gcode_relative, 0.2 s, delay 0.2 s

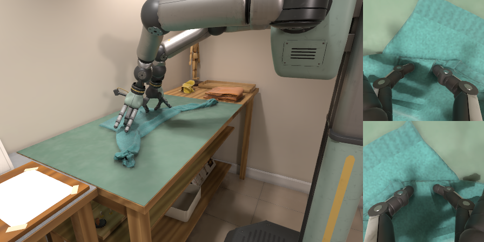R 723 -83 841, 34 -16 -93, -42 -91 0, 33, tips 0 -26 145, 23 103 129, 0 24 147, -23 100 131. L 708 120 842, 34 16 -93, 42 -91 0, 31, tips 0 25 145, 23 -103 129, 0 -23 147, -23 -102 130. Base. Camera 34 819 1207, 46 -81 -36, -87 -49 -1

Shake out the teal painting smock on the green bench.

T1 G91 G1 X0.0 Y0.0 Z0.0 A0.0 B0.0 C0.0 S9.7
T1 M100 (thumb) 0.0 2.0 0.1
T1 M100 (middle) 0.0 -2.1 0.1
T2 G91 G1 X0.0 Y0.0 Z0.0 A0.0 B0.0 C0.0 S16.2
T2 M100 (thumb) 0.0 -2.4 0.0
T2 M100 (middle) 0.0 3.4 0.1
